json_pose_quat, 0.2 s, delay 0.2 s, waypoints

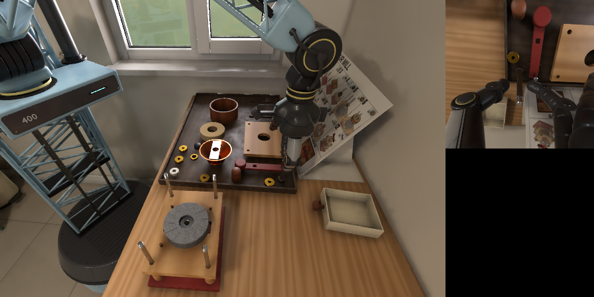R 796 293 960, 0 1 -100, -49 87 0, 31, tips 0 -31 176, 30 121 160, 0 23 178, -30 122 160. Camera 912 -141 1364, -46 60 -66, 81 59 -3
{"arm": {"position": [0.796, 0.293, 0.960], "rotation": [0.002, -0.254, 0.967, 0.002], "gripper": 0.031, "thumb": [0.000, -0.031, 0.176], "index": [0.030, 0.121, 0.160], "middle": [0.000, 0.023, 0.178], "ring": [-0.030, 0.122, 0.160]}}

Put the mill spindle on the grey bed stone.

{"arm": {"rotation": [0.001, -0.254, 0.967, -0.002], "gripper": 0.023, "thumb": [0.000, -0.024, 0.176], "index": [0.030, 0.125, 0.157], "middle": [0.000, 0.021, 0.178], "ring": [-0.030, 0.125, 0.156]}}
